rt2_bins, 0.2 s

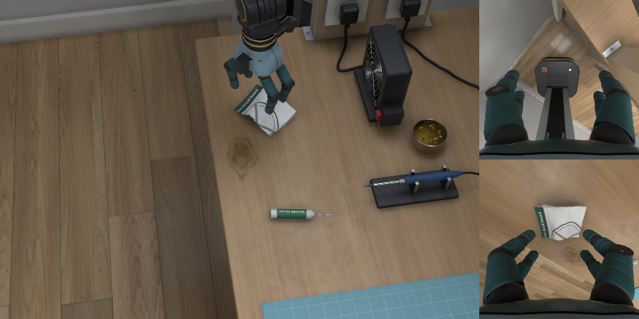R 251 -557 82, 0 0 -100, 99 -12 0, 69, tips 19 -43 131, 19 43 131, -19 43 132, -19 -43 131. L 347 -17 101, 0 0 -100, 0 -100 0, 112, tips 19 66 131, 19 -66 131, -19 -66 131, -19 66 131. Camera 732 -1248 1121, -33 44 -83, 80 60 -1

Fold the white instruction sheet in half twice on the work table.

0 129 130 123 128 128 128 115 128 131 128 128 123 128 128 124 128 128 132 128 128 128 128 128 128 128 0 128 128 128 128 128 128 128 128 128 128 128 128
